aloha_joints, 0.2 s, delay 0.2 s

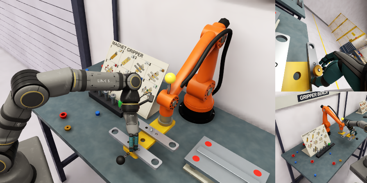R joints 17 28 15 83 -39 90 124, 468 -150 171, 0 -1 -100, -50 -86 1, 44, tips 13 11 105, 17 68 105, 4 68 105. Torso joints 553. Base. Camera 204 -597 782, 42 68 -60, 86 -52 1
[0.301, 0.485, 0.253, 1.441, -0.689, 1.575, 2.161, 0.55, 0.013, 0.011, 0.105, 0.017, 0.068, 0.105, 0.004, 0.068, 0.105, 0.553, 0.000, 0.000, 0.000]

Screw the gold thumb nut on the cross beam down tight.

[0.350, 0.330, 0.289, 1.669, -0.769, 1.303, 1.910, 0.55, 0.013, 0.011, 0.105, 0.017, 0.068, 0.105, 0.004, 0.069, 0.105, 0.553, 0.000, 0.000, 0.000]
